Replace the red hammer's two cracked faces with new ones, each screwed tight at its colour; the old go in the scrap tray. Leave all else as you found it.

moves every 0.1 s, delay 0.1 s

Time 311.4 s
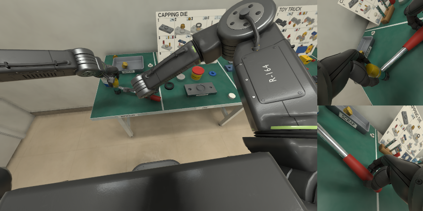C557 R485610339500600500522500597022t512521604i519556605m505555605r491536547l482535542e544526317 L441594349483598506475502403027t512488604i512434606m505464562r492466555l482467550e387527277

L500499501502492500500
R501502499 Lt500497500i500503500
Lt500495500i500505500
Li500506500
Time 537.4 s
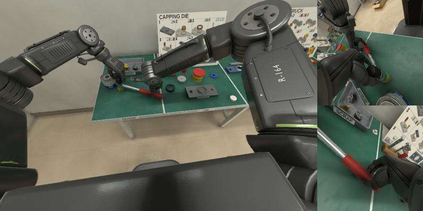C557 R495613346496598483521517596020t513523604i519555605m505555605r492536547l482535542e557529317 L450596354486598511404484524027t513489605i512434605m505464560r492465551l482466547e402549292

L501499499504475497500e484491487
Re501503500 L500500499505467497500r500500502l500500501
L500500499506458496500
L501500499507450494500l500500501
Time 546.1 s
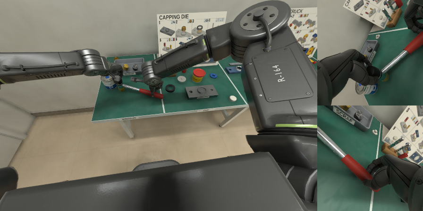C557 R495613346496598483521517596019t513523604i521554605m505555605r492536547l482535542e557529318 L451596355486598511470506405021t513484604i512438606m506463562r492466555l482467550e393533281

Lt500499500i500502500
Lt500495499i501506498l500500499
Lt500490498i501511497m500500497r500500497l500500498
Lt501487497i502513496l501500498
L501499500499507501500i502512497l501500498
L501499499497517502500t501486497i502513497m500500497r500500498l501500498
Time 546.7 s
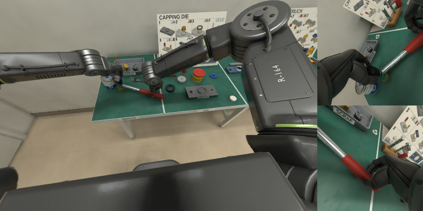C557 R495613346496598483521517596019t513523604i521554605m505555605r492536547l482535542e557529318 L451596355486598511470506405017t513482604i512442605m506463560r492466553l482467548e393533281

L500499499496530504500r500500498l500500498
Rt501520493i497489496m500494498 L501499499494540505500t500487497m500500497r500500498l500500498
L501499499494547505500m500500497r500500498l500500498
L501499500493551505500i502514496r500500498
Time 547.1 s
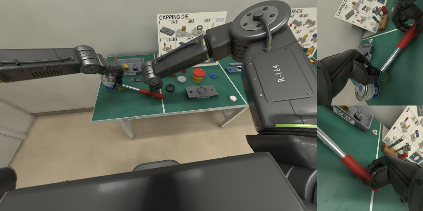C557 R495613346496598483521517596019t513523604i521554605m505555605r492536547l482535542e557529318 L451596354485598510446501416017t514482604i513442605m506463557r492466551l482467546e392532280

L501499500493553504500t499487497m500500498r500499498l500499498
L501499499493554504500
L501499499492554504500m500499498r500499498
L501499498492555504500e524517525
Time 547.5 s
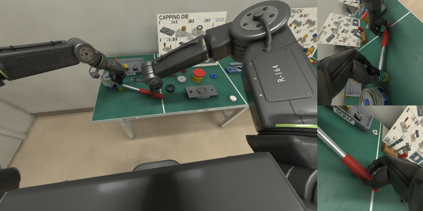C557 R495613346496598483521517596019t513523604i520555605m505555605r492536547l482535542e557529318 L451596354485598510410490457016t514482604i512442605m506463554r492465549l482466544e393537283

L501499498493551504500
L501499498493546503500
L502499498495534503500e525503520
hold
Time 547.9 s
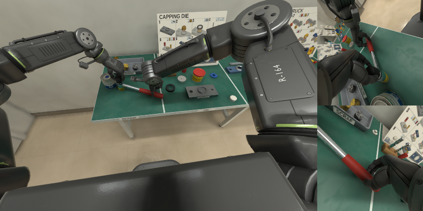C557 R495613346496598483521517596019t513523604i520555605m505555605r492536547l482535542e557529317 L450596354486598511402484511017t514482604i512443605m506462553r492465547l482466543e400541290

hold
hold
hold
hold
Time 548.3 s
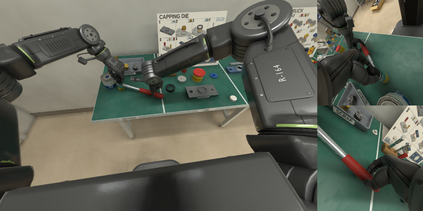C557 R495613346496598483521517596019t513523604i519555605m505555605r492536547l482535542e557529317 L450596354486598511406483528017t514482604i513444605m506462553r492465547l482466543e404540292

Lt498487497i502512497r500499499
Lt499494499i501506499r500499500
Lt500501500i500499500r500501500
L501499499r500501500
L501499499t500501500i500498500
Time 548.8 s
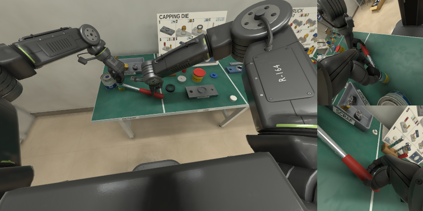C557 R495613346496598483521517596019t513523604i519555605m505555605r492536547l482535542e557529317 L451596354486598511406483529019t514484604i513443605m506462553r492465548l482466543e404540292

Lt500501500i500498500
Lt500503500i500497500
Lt499507500i500492500m500501504r500500503l500501503
Lt498506500i500492500m500500505r500501503
Lt499503500m500500505r500501506
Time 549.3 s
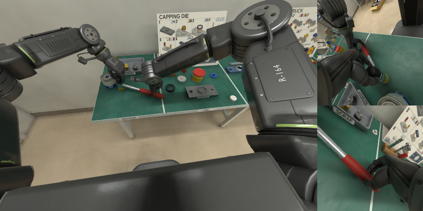C557 R495613346496598483521517596019t513523604i519555605m505555605r492536547l482535542e557529317 L451596354486598511406483529027t514489604i513436605m506463555r492466549l482467545e404540292

Lt499499500m499500505l500500504
Rt501519494m500493498 L500499499500496499500m499501504
L499499499501488498500m500501504r500500502
L499499499503479498500
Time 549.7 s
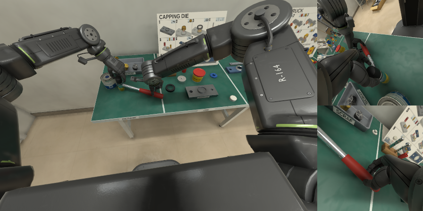C557 R495613346496598483521517596019t513523604i519555605m505555605r492536547l482535542e557529317 L451596354486598511405484527029t513490604i513433605m505463561r492466554l482467549e404540292

L499499499505470497500m500500501e481494484
L500500499506461496500
L501500500507452495500
L501499500508446494500e481478477
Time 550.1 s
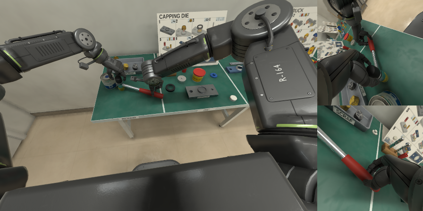C557 R495612346496598483521517596019t512523604i519555605m505555605r492536547l482535542e557528317 L450595354485598511401486493029t513489604i513433605m505463562r492467555l482467550e398538288

L501498500509443493500
L501498499509442492500e493472485
L502499498509442492500e498480491
L502498499509445492500
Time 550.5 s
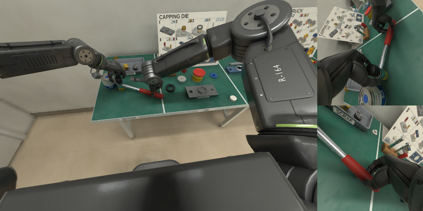C557 R495613346496598483521517596019t512523604i519555605m505555605r492536547l482535542e557529317 L450596355484598510424494436029t513489604i513433605m505463562r492467555l482467550e394531281

L503498500509451493500
L502497501508463495500
hold
L501498501503489498500
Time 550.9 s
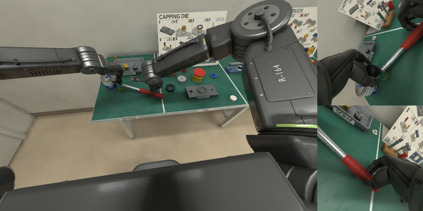C557 R495613346496598483521517596019t512523604i519554605m505555605r492536547l482535542e557529317 L450596355486598510464504407029t513489604i513433605m505463562r492467555l482467550e394529281

Lt500499500
Lt500495500i500505500
hold
Lt500495500i500505500
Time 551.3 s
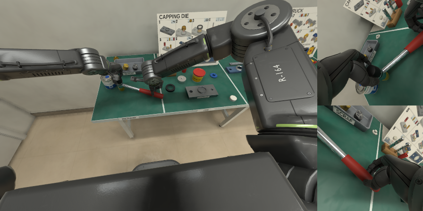C557 R495613346496598483521517596019t512523604i519554605m505555605r492536547l482535542e557529317 L450595355487598511469506405025t513487605i513435605m505463562r492467555l482467550e394529281

Lt500496500i500505500
Lt500496500i500505500
Lt500496500i500505500
Lt500499500i500501500
Lt500494499i501506499m500500499
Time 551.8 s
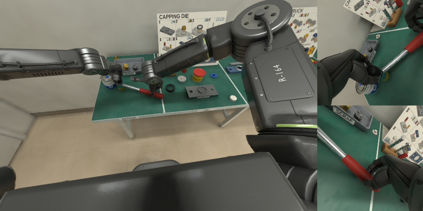C557 R495613346496598483521517596019t512523604i519555605m505555605r492536547l482535542e557529317 L450595355487598511469506405018t513483605i513440605m505464562r492467555l482467550e394529281

Lt500489497i501511497m500500497r500500498l500500498
Lt501486497i502514497l501500498
L501500499499507501500t501487497m500500497r500500497
L501500498497517503500t501486497i501514497m500500497l501500498
L501500498495530504500r500500498
L501500498494540505500m500500497r500500498l500500498
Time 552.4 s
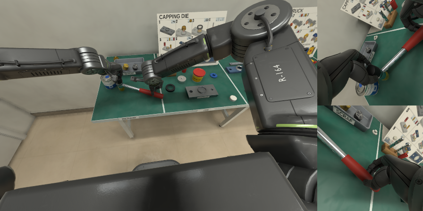C557 R495613346496598483521517596019t512523604i519554605m505554605r492536547l482535542e557529317 L450596355486598511460504408017t513482604i512441605m505463558r492467552l483467547e394529281

L501499499494548505500
L501499500493551505500m500500498r500500498l500500498
L501499500493553505500m500500498r500500498
L502500499493554504500
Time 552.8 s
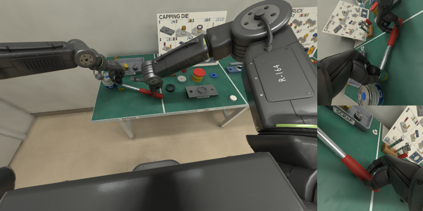C557 R495613346496598483521517596019t512523604i519554605m505554605r492536547l482535542e557529318 L450596354484598510421494439017t514481604i512441605m505463555r492467550l482467545e393530280

L502500498492555504500e515524521
L501500498492555504500t499487497i503514496m500499499r499499499l500499499
Rt500520494i500490497 L501499498492551504500
L501499498493545504500
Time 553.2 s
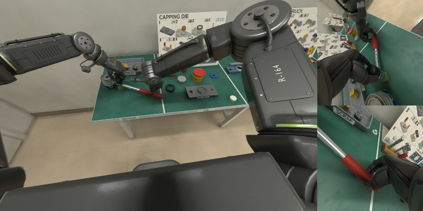C557 R495613346496598483521517596019t512523604i519554605m505554605r492536547l482535542e557529318 L450596354485598511401486493017t514481604i512441605m505463553r492466548l482466544e396538286

L501499498495534503500
hold
Lt499487497r500499499l500499499
hold
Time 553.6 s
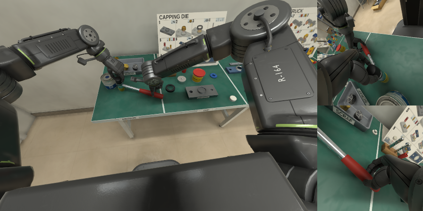C557 R495613346496598483521517596019t512523604i521554605m505554605r492536547l482535542e557529317 L450596354486598511405484528017t514481604i513441605m505462553r491466548l482466543e403541292

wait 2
Lr500499500
Lt499494499i500506499
Lt500501500i500499500r500501500
Lr500501500
L501500499t500501500i500498500
Rt501520493 L501500499t500502500i500498500
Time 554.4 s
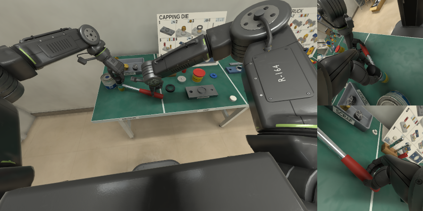C557 R495613346496598483521517596019t512523604i521554605m505554605r492536547l482535542e557529317 L450596354486598511406484529020t513484604i513439605m505462553r492466547l482465543e404541292

Lt500503500i500497500
Lt500506500i500494500m500501504r500500503l500501501
Lm500500505r500501503l500502504
Lt500503500i500496500m500500505r500501506l500501503
Lm500500505l501501505
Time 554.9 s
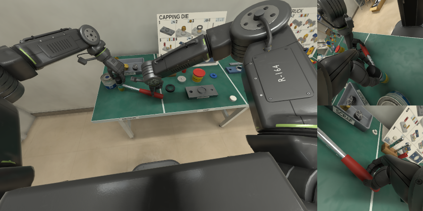C557 R495613346496598483521517596019t512523604i521554605m505554605r492536547l482535542e557529317 L450596354486598511406484529028t513489604i513434605m505463557r492466550l482466545e404542292

L500499499501496499500m500501504e499497499
L500500500502488499500r500500502l500501503
L500500500503479498500m500500502
L501499500504470497500r500500501l500500501
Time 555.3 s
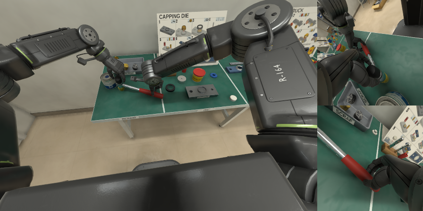C557 R495612346496598483521517596019t512523604i521554605m505554605r492536547l482535542e557528317 L450596354486598511404484523029t513490604i513433605m505464561r492467554l482467549e403540292

L501499500506461496500r500499501e478491480
L501499500507452495500t499499500
L501499500508446494500r500500501e480477477
Rt502520494i498490497 L501499500509442493500
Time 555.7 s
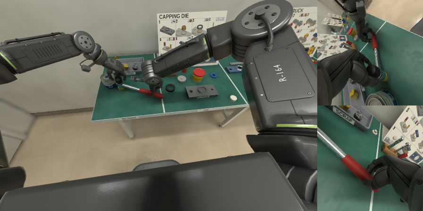C557 R495612346496598483521517596019t512523604i521554605m505554605r492536547l482535542e557528317 L450596354484598510403487479029t513489604i513433605m505463562r492466555l482467550e397538286

L501499499510441492500e493473484
L502498498510441492500
L503498499510445492500
L503497500509451493500
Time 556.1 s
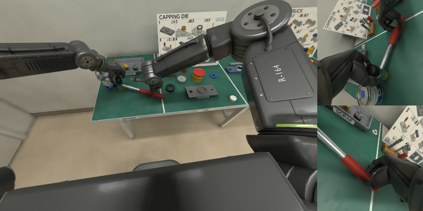C557 R495613346496598483521517596019t513523604i521554605m505554605r492536547l482535542e557529318 L450596354484598509435497424028t512489604i513433605m505463562r492466556l482467550e393530281

L502497501507463494500
hold
hold
L500499500501496500500
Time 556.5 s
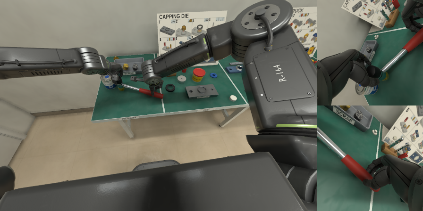C557 R495612346496598483521517596019t513523604i521554605m505554605r492536547l482535542e557529317 L450595355486599510468506406028t512489604i513433605m505463562r492466556l482467550e394528281

Lt500495500i499505500
hold
Lt500495500i500505500
Lt500496500i500506500
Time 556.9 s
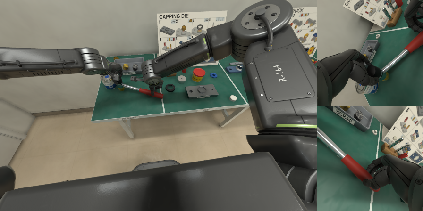C557 R495612346496598483521517596019t513523604i521554605m505554605r492536547l482535542e557529317 L450595355486598511470506405023t512485604i512437605m505463562r492466556l482467550e394528281

Lt500496500i500506500
Lt500501500i500506500
Lt500499500i500502500
Lt501493499i501507499m500500499r500500499
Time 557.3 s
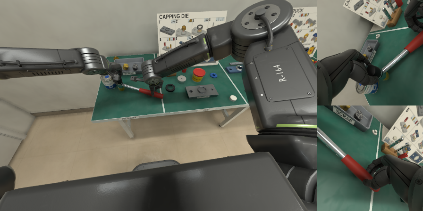C557 R495612346496598483521517596019t513523604i521554605m505554605r492536547l482535542e557529317 L450595355486598511470506405020t512485605i512441606m505463562r492466556l482467550e395528281

Lt501486497i501510497m500500497r500500497l500500498
Lt501484497i502513496l501500498
L501500499499507501500t501486497m500500497
L501500499498517502500t501485497i502514496m500500497r500500498l501500498
L501500498496530503500r500500498
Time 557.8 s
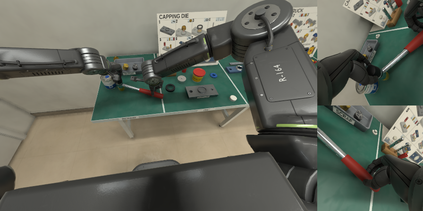C557 R495612346496598483521517596019t513523604i521554605m505554605r492536547l482535542e557529317 L450595355486598511468506405017t512483604i513442605m505463559r492467553l483467548e394528281

L501500498494540504500m500500497r500500498l500500498
L501500499493548505500
Rt503520493 L502499500493551505500m500500498r500500498l500500498
L502499500493553505500m500500498r500500498
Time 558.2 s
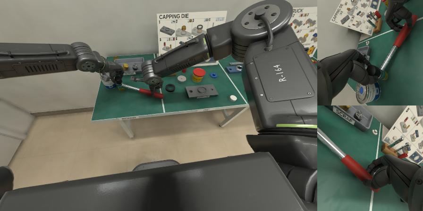C557 R495612346496598483521517596019t513523604i521554605m505554605r492536547l482535542e557529318 L450596354485598510436498423017t513482604i512442605m505463556r492467551l483467546e393528280

L501499499493554504500
L501500498493555504500e514525521
L501500498492555504500m500499499r500499499l500499499
L501500498493551504500
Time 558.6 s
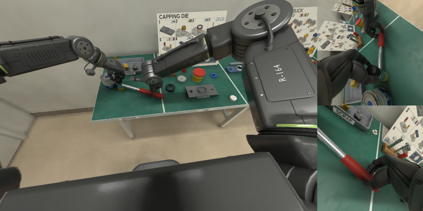C557 R495612346496598483521517596019t513523604i521554605m505554605r492536547l482535542e557529318 L450596354485598510405488470017t514482605i512442605m505463554r492467549l482467544e395536284

L501500498493545504500
L501500498495534503500
Lt499486497i503515496m500500499r499499499l500499499
hold
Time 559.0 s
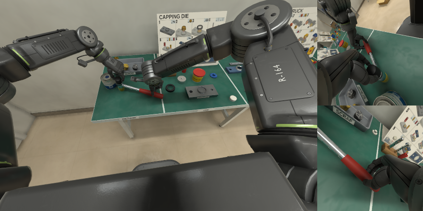C557 R495613346496598483521517596019t513523604i521554605m505554605r492536547l482535542e557529317 L450596354486598511404484521017t514482604i512442605m505462553r492466548l482466544e402541291

hold
hold
hold
R501500499 Lt499486497r500499499
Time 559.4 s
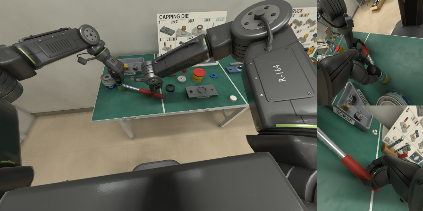C557 R495613346496598483521517596019t513523604i521554605m505554605r492536547l482535542e557529317 L450596354486598511406483529017t513482604i513442605m505462552r491465547l482465543e404541292

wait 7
Rt502518494
Rt501508498i499496499m500497499
Rt500499500i500501500m500501500
hold
Rt500499500i500502500m500502500
Rt500499500i500502500m500502500
Rt500497500i500504500m500504500
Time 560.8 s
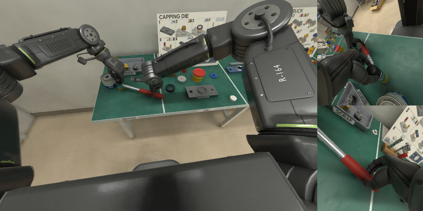C557 R495613346496598483521517596023t513521604i521556605m505556605r492536547l482535542e557529317 L450596354486598511406483528017t513482604i513442605m505462552r491464547l482465543e404541292

Rt500490500i500509500m500510500r500498502l500499503
Rt500486500i500512500m500513500r500499503
Rt500490500i499510500r500498506l501498505
Rt500496500m500505500r500500504l500499502
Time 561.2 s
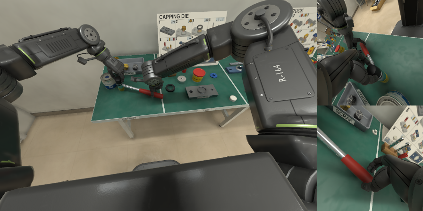C557 R495613346496598483521517596045t513510605i521567605m505568605r492535549l482534545e557529317 L450596353486598511406483528017t513482604i513442605m505462552r491464547l482465543e404541292

Rr500500502l500500501
Rr500500502l500500501
hold
Rr500499503l501499503
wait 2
R500501499502500500500 L501499500
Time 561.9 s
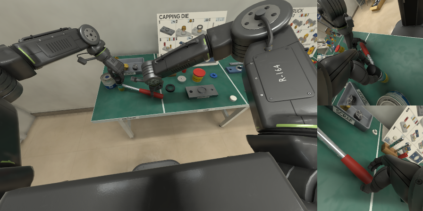C557 R495613346496598483521517596049t513508605i520570605m505570605r492534555l482532549e557529317 L450596353486598511406483528017t513482604i513442605m505462552r491464547l482465543e404541292

R499504498504500499500 L501499502e505498504
R498506497506501498500 L502499503
R498508496508502498500 L502499503e508495505
R498509495509502498500 L502499503
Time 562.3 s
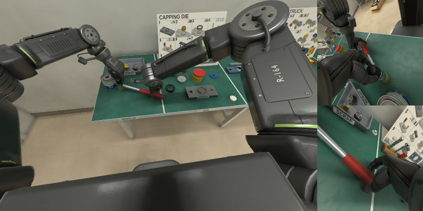C557 R495614346496599486521514597049t513508605i520570605m505570605r492534556l482532550e556529317 L450596354486598511406483529017t513481604i513442605m505462552r491464547l482465543e404541293

R499508496509502498500 L502498504
R499507496508501498500 L502498504
R499506496507501498500 L502499503
R499504497 L502499501
